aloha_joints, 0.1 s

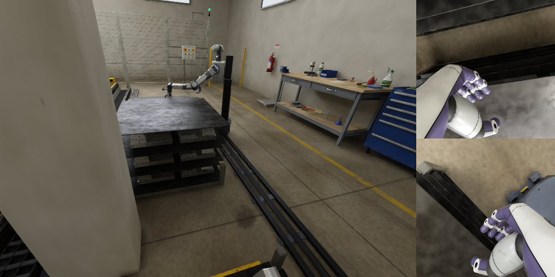R joints 11 53 -38 123 -135 78 10, 432 -215 641, 62 49 -61, -48 -38 -79, 43, tips 15 18 124, 21 76 126, 4 76 125, -12 76 122, -28 79 109. L joints 45 31 -17 47 48 -76 134, 697 413 641, 68 -48 -56, 46 -31 83, 42, tips 15 -18 124, 21 -76 125, 4 -76 125, -12 -76 122, -27 -78 109. Torso joints 550. Base. Camera -324 2665 1315, 15 -87 -47, -98 -20 4
[0.783, 0.542, -0.302, 0.814, 0.836, -1.334, 2.336, 0.44, 0.015, -0.018, 0.124, 0.021, -0.076, 0.125, 0.004, -0.076, 0.125, -0.012, -0.076, 0.122, -0.027, -0.078, 0.109, 0.193, 0.918, -0.658, 2.144, -2.360, 1.359, 0.172, 0.44, 0.015, 0.018, 0.124, 0.021, 0.076, 0.126, 0.004, 0.076, 0.125, -0.012, 0.076, 0.122, -0.028, 0.079, 0.109, 0.550, 0.000, 0.000, 0.000]

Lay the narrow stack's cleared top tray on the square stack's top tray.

[0.796, 0.535, -0.302, 0.778, 0.828, -1.314, 2.328, 0.44, 0.015, -0.018, 0.124, 0.021, -0.076, 0.125, 0.004, -0.076, 0.126, -0.012, -0.076, 0.122, -0.027, -0.078, 0.109, 0.184, 0.916, -0.664, 2.145, -2.375, 1.356, 0.181, 0.45, 0.015, 0.018, 0.124, 0.021, 0.076, 0.125, 0.004, 0.076, 0.125, -0.012, 0.076, 0.122, -0.028, 0.078, 0.109, 0.550, 0.000, 0.000, 0.000]
